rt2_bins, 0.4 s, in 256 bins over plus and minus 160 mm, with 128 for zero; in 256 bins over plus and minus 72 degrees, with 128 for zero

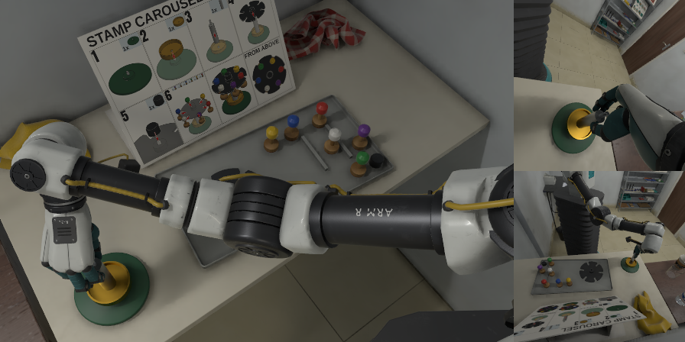R 546 -285 124, 0 0 -100, -3 100 0, 20, tips 15 28 124, 24 62 126, 6 63 125, -10 40 65, -21 39 59. Base. Camera 294 -8 885, -3 -52 -85, -100 2 2

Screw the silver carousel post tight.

0 127 128 128 127 128 61 246 129 133 126 127 125 127 128 126 127 128 128 126 129 128 126 128 128 128
